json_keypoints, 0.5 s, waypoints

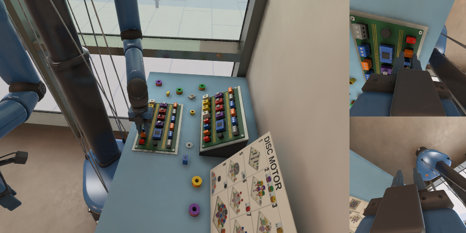R 323 -418 187, 0 0 -100, -100 1 0, 30. L 292 61 48, 6 -6 -100, -79 -61 -1, 21. Base. Camera 817 -278 761, -49 50 -72, 72 70 0
{"right": {"points": [322.9, -418.1, 306.6, 347.9, -418.5, 186.6, 297.9, -418.2, 186.6]}, "left": {"points": [284.8, 67.6, 167.2, 275.5, 48.3, 47.4, 307.9, 73.3, 47.8]}, "base": [0.0, 0.0, 0.000]}

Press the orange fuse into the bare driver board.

{"right": {"points": [323.2, -417.9, 306.6, 348.0, -418.4, 186.6, 298.0, -418.0, 186.7]}, "left": {"points": [285.5, 66.0, 161.4, 280.1, 49.7, 41.6, 304.8, 68.7, 41.9]}}
